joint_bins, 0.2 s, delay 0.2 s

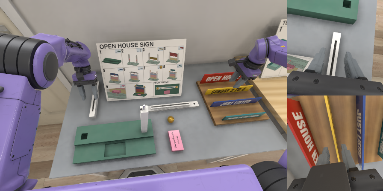R joints 137 64 21 81 91 82 -113, 502 -522 861, 0 0 -100, -100 -1 0, 32. L joints 121 -11 -10 72 43 -96 23, 502 220 844, -50 1 -87, 2 100 0, 48. Torso joints 679. Base. Head -6 56. Camera 121 -8 1383, 56 -6 -83, -10 -99 0

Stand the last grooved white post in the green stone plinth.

128 128 128 128 128 128 128 88 128 128 128 128 128 128 128 131 128 128 128 128 128 128
